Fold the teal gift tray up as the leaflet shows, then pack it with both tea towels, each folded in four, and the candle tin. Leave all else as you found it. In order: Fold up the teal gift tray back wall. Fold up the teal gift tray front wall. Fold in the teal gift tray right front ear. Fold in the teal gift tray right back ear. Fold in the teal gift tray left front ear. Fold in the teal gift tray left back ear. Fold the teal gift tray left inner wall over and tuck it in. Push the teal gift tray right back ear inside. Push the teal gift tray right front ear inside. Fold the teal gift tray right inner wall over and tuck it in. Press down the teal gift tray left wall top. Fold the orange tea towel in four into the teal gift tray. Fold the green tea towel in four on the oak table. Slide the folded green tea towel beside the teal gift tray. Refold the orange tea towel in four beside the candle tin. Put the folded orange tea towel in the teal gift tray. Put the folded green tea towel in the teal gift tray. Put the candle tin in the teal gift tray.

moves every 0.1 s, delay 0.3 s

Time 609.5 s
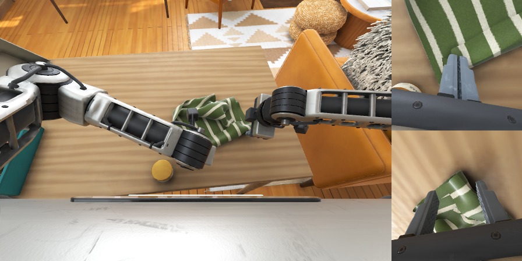C563 R548623315497595530482529406059e615552275 L498626293495594534597513478002e434562298 E500563

R505485495485495498500
R504488496488496498500
R503491497491497499500
hold
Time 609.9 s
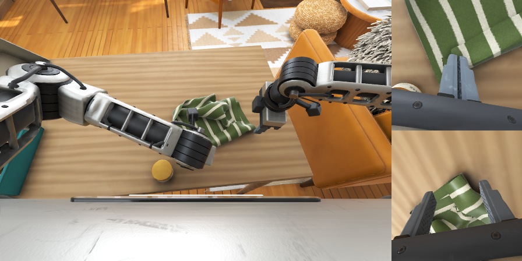C563 R551616314499599510490510401059e615545278 L499626293495594534597513478002e434562298 E500563

hold
R500500500
hold
R500499500500500500504 L500499500
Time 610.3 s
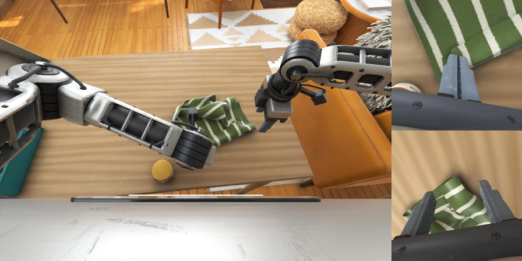C563 R552613313500600499493499400059e614543280 L499626293495594534597513478002e434562298 E500563

R501498500499500501500 L500493502499500500500
R503497501499500502500 L501486504498501500500
R505495502500499504500 L501478506496501500500
R505493502500499505500 L502471507495502500500
R505492502500499506500 L502468508495503500500e498480508
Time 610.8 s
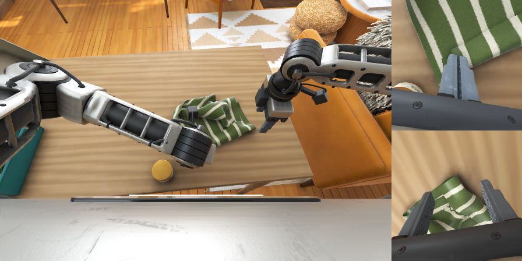C563 R552613313499600499493498400063e614543280 L499624294496594533597512478002e434561298 E500563

R505492502500499506500 L502468509495503500500e497479508
R505492502500499506500 L502468509495502500500e497481507
R505491502500500506500 L502469509495502500500e498482506
R506492502499500506500 L502469509495503500500
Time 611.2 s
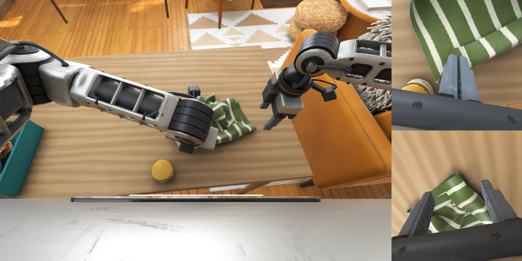C563 R555610314491600498495498400063e618541276 L499612297497596526596510473002e432555301 E500563

R506492502499499506500 L502469510496503500500
R506492502500499505500 L502469512498503499500
R506492502500499505504 L502470514499504498500
R505492501500499506500 L502470515500505497500
